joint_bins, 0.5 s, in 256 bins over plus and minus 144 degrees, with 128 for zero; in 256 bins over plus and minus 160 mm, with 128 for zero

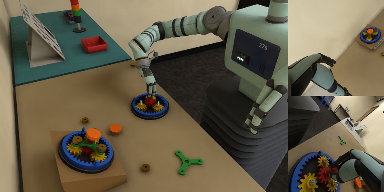R joints 40 64 -34 115 117 -79 -16, 412 -182 68, 2 2 -100, 10 100 3, 2, tips 13 31 104, 18 49 105, 3 43 105. L joints 86 94 -41 109 127 -108 75, 452 332 374, 0 0 -100, -100 0 0, 81, tips 13 10 103, 18 -89 104, 3 -90 105. Torso joints 266. Base. Camera 765 490 620, -35 -72 -60, -90 44 0

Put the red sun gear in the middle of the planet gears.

127 127 128 128 126 129 127 0 128 128 128 128 128 128 128 129 128 128 128 128 128 128 128 128 255 128 128 128 128 128 128 128 128 128 128 128 128 128
